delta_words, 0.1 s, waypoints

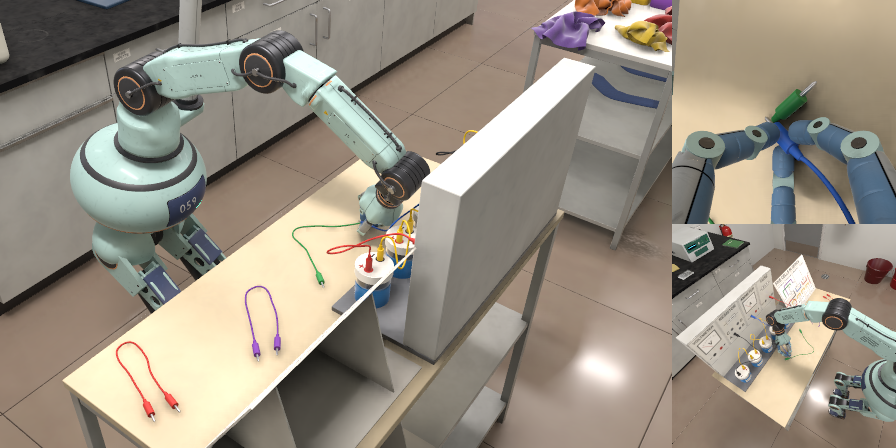R 93 963 1257, -24 84 49, 45 54 -71, 10, tips 0 -13 145, 12 6 145, -11 6 146. Base. Camera 984, 1 61 79, 100 -2 0

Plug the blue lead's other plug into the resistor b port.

R up 14 near 1 tipaway 0 close 10t500505498i490497496m510496495 B500500500
